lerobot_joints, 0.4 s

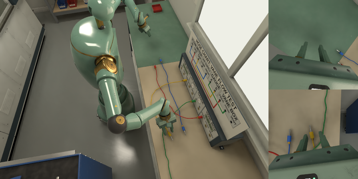R joints 50 88 -66 115 76 -95 142, 380 -547 871, 12 -48 -87, -97 -25 0, 38. L joints 114 64 -113 140 94 -101 135, 413 282 969, 38 18 -91, 42 -91 0, 38. Torso joints 304. Base. Camera 200 -803 1813, 1 54 -84, 99 -14 -8
{"right_j1.pos": 50.2, "right_j2.pos": 87.6, "right_j3.pos": -66.3, "right_j4.pos": 115.1, "right_j5.pos": 76.4, "right_j6.pos": -94.6, "right_j7.pos": 142.1, "right_grip.pos": 35, "left_j1.pos": 113.9, "left_j2.pos": 64.0, "left_j3.pos": -113.2, "left_j4.pos": 140.0, "left_j5.pos": 93.7, "left_j6.pos": -101.2, "left_j7.pos": 135.0, "left_grip.pos": 35, "t1.pos": 304.4, "forward.pos": 0.0, "left.pos": 0.0, "turn_left.pos": 0.0}

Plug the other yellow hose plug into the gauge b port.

{"right_j1.pos": 49.6, "right_j2.pos": 85.8, "right_j3.pos": -66.6, "right_j4.pos": 113.3, "right_j5.pos": 74.9, "right_j6.pos": -93.8, "right_j7.pos": 141.9, "right_grip.pos": 35, "left_j1.pos": 113.9, "left_j2.pos": 63.9, "left_j3.pos": -113.2, "left_j4.pos": 140.0, "left_j5.pos": 93.7, "left_j6.pos": -101.2, "left_j7.pos": 134.9, "left_grip.pos": 35, "t1.pos": 304.4, "forward.pos": 0.0, "left.pos": 0.0, "turn_left.pos": 0.0}
